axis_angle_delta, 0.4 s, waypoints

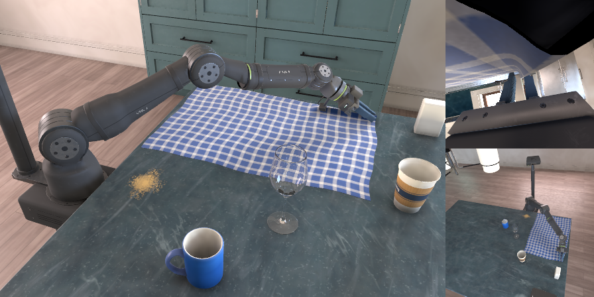R 790 550 16, 84 9 -54, -11 99 0, 19. Camera 722 -646 675, -29 76 -58, 94 35 -1

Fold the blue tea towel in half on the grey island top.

position: 0.2 -0.9 -0.2; rotation: -0.86 0.17 -0.48 0.5; gripper: 0.7
